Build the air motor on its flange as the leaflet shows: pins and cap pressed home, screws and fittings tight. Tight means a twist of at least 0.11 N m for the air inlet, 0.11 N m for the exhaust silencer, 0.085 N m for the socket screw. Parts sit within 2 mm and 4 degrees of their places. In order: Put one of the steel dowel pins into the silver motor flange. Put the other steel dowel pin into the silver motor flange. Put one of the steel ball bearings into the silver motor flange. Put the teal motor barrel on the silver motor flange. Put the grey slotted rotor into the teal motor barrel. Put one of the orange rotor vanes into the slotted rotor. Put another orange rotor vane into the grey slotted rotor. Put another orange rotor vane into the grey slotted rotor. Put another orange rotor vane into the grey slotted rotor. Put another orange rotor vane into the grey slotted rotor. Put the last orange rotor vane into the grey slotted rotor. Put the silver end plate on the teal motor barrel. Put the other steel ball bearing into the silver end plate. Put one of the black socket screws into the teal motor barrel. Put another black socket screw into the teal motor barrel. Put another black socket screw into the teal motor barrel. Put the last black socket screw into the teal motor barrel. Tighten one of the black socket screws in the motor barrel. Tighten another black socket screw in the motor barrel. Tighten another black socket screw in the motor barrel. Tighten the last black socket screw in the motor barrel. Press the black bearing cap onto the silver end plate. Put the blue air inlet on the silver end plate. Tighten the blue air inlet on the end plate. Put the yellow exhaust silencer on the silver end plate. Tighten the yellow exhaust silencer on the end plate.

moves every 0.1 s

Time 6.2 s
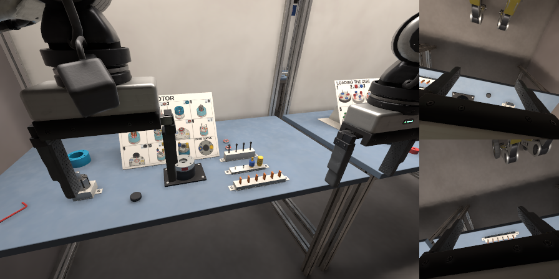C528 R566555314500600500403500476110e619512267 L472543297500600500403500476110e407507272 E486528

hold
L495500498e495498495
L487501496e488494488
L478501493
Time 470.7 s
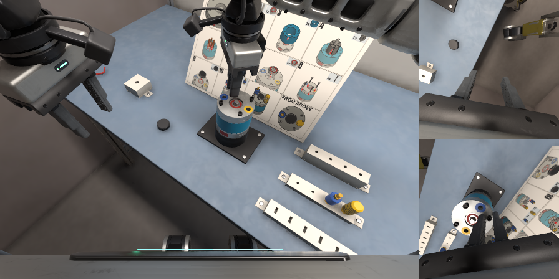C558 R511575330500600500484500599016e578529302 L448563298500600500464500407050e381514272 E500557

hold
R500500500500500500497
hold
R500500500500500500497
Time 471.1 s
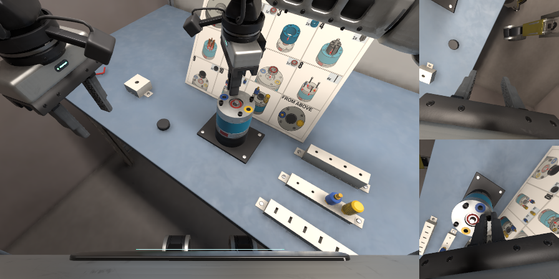C558 R511575330500600500484500599009e578529302 L448563298500600500464500407050e381514272 E500557

hold
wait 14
R500500500500509500500
R500500500500525500500
R500500500500536500500
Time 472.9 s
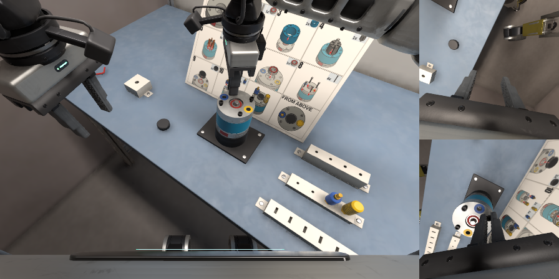C558 R511575330499600500501500600009e578530302 L448563298500600500464500407050e381514272 E500557

R500500500500539500500
R500500500500539500500
R500500500500539500500
R500500500500540500500
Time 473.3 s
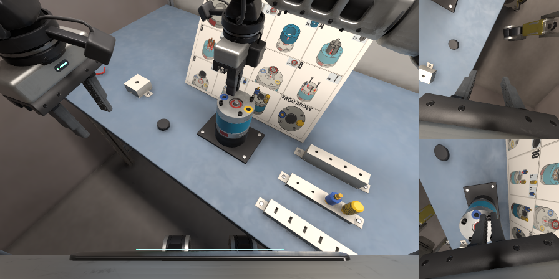C558 R511575330499600500557500582009e578530302 L448563298500600500464500407050e381514272 E500557

R500500500500540500500
R500500500500539500500
R500500500500539500500
R500500500500539501500
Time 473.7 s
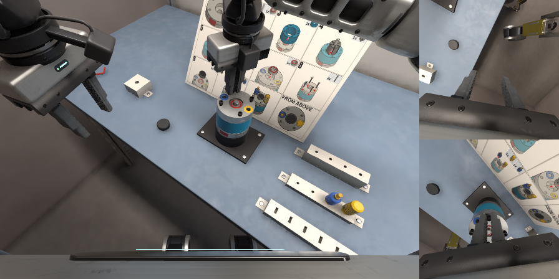C558 R511575330500600500594500535009e578531302 L448563298500600500464500407050e381514272 E500557

R500500500500539501500
R500500500500539500500
R500500500499539500500
R500500500499540500500
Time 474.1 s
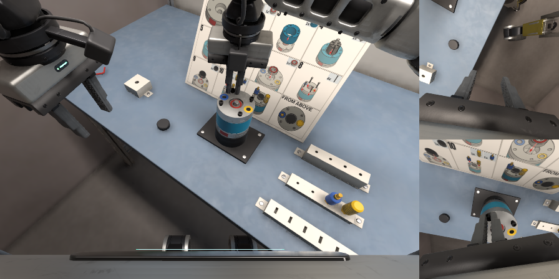C558 R511575330499600501597501477009e578532302 L448563298500600500464500407050e381514272 E500557

R500500500500540500500
R500500500500539500500
R500500500500539500500
R500500500500539500500
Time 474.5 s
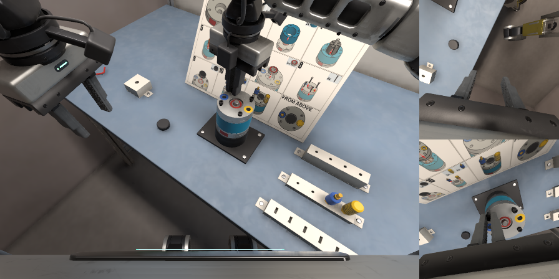C558 R512575330500600501567501426009e577532302 L448563298500600500464500407050e381514272 E500557

R500500500500539500500
R500500500500539500500
R500500500500531500500
R500500500500515500500
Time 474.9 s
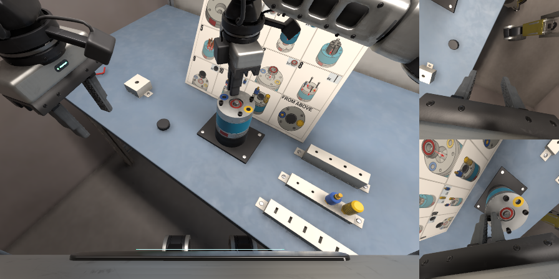C557 R515576334500600501517501401009e580534306 L451564303500600500463500407050e384514278 E500557

hold
hold
R500500500500500500507
hold
